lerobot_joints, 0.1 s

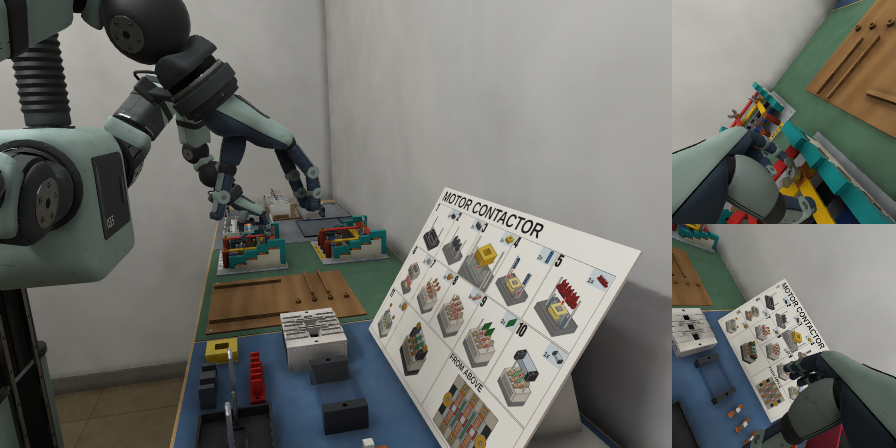R joints 168 75 61 130 84 -22 -49, 369 -295 304, -1 0 -100, 95 30 -1, 81, tips 13 -10 103, 18 89 104, 3 90 105, -11 90 102. L joints 148 27 -58 131 -45 11 -56, 343 434 82, 0 0 -100, -100 -3 0, 32, tips 12 -9 104, 12 -70 105, 6 -37 62, -9 -34 55. Torso joints 743. Base. Camera 367 -780 394, 16 96 -23, 98 -17 -4
{"right_j1.pos": 168.3, "right_j2.pos": 74.6, "right_j3.pos": 61.1, "right_j4.pos": 129.7, "right_j5.pos": 84.3, "right_j6.pos": -22.4, "right_j7.pos": -49.3, "right_grip.pos": 100, "right_thumb_x.pos": 12.5, "right_thumb_y.pos": -10.4, "right_thumb_z.pos": 103.3, "right_index_x.pos": 17.8, "right_index_y.pos": 89.0, "right_index_z.pos": 104.3, "right_middle_x.pos": 3.3, "right_middle_y.pos": 89.6, "right_middle_z.pos": 105.3, "right_ring_x.pos": -10.6, "right_ring_y.pos": 89.9, "right_ring_z.pos": 102.2, "left_j1.pos": 148.2, "left_j2.pos": 26.9, "left_j3.pos": -57.9, "left_j4.pos": 130.7, "left_j5.pos": -45.1, "left_j6.pos": 10.9, "left_j7.pos": -56.4, "left_grip.pos": 40, "left_thumb_x.pos": 12.5, "left_thumb_y.pos": -8.9, "left_thumb_z.pos": 104.4, "left_index_x.pos": 12.4, "left_index_y.pos": -69.9, "left_index_z.pos": 105.2, "left_middle_x.pos": 5.5, "left_middle_y.pos": -36.8, "left_middle_z.pos": 62.1, "left_ring_x.pos": -8.5, "left_ring_y.pos": -33.8, "left_ring_z.pos": 55.1, "t1.pos": 743.4, "forward.pos": 0.0, "left.pos": 0.0, "turn_left.pos": 0.0}

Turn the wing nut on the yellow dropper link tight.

{"right_j1.pos": 168.4, "right_j2.pos": 74.7, "right_j3.pos": 61.1, "right_j4.pos": 129.7, "right_j5.pos": 84.4, "right_j6.pos": -22.5, "right_j7.pos": -49.3, "right_grip.pos": 100, "right_thumb_x.pos": 12.5, "right_thumb_y.pos": -10.3, "right_thumb_z.pos": 103.3, "right_index_x.pos": 17.8, "right_index_y.pos": 89.0, "right_index_z.pos": 104.3, "right_middle_x.pos": 3.3, "right_middle_y.pos": 89.6, "right_middle_z.pos": 105.3, "right_ring_x.pos": -10.6, "right_ring_y.pos": 89.9, "right_ring_z.pos": 102.2, "left_j1.pos": 150.1, "left_j2.pos": 27.9, "left_j3.pos": -61.4, "left_j4.pos": 134.7, "left_j5.pos": -46.8, "left_j6.pos": 11.3, "left_j7.pos": -61.5, "left_grip.pos": 39, "left_thumb_x.pos": 12.5, "left_thumb_y.pos": -8.8, "left_thumb_z.pos": 104.4, "left_index_x.pos": 12.8, "left_index_y.pos": -69.1, "left_index_z.pos": 105.2, "left_middle_x.pos": 5.5, "left_middle_y.pos": -36.5, "left_middle_z.pos": 62.1, "left_ring_x.pos": -8.5, "left_ring_y.pos": -33.8, "left_ring_z.pos": 54.9, "t1.pos": 743.4, "forward.pos": 0.0, "left.pos": 0.0, "turn_left.pos": 0.0}
